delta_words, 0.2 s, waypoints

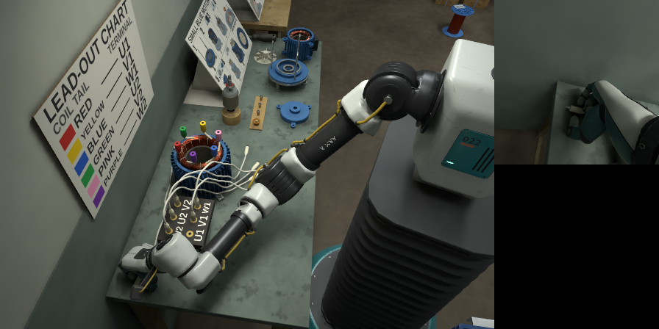R -272 914 381, -11 99 -12, -87 -4 50, 15, tips 18 26 106, 17 67 108, 6 44 74, -10 40 66, -22 39 60. Base. Camera 911, 0 77 64, 100 0 0

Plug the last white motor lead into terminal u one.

R down 2 ccw 1 open 1t499500500i500501500m500500500r500500500l500500500 B500500500
